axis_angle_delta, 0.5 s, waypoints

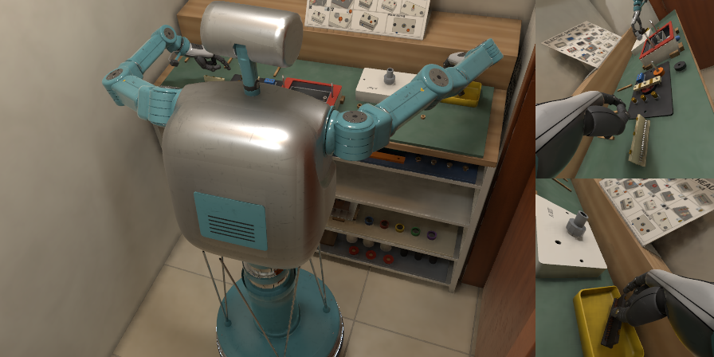R 689 -445 871, 11 2 -99, 84 54 10, 15, tips 21 41 124, 21 97 125, 5 44 116. L 576 384 867, 9 -11 -99, -61 78 -14, 0, tips 32 -78 94, 29 -109 122, 5 -40 64. Base. Camera -765 -413 1984, 60 29 -74, 32 -94 -10

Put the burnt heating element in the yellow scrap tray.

right position: -0.2 0.0 -0.6; gripper: 0.0; thumb: -1.2 1.3 -0.6; middle: -0.1 -0.5 -0.2
left position: 0.0 0.0 0.0; thumb: 0.0 0.0 0.0; index: 0.0 0.0 0.0; middle: 0.0 0.0 0.0
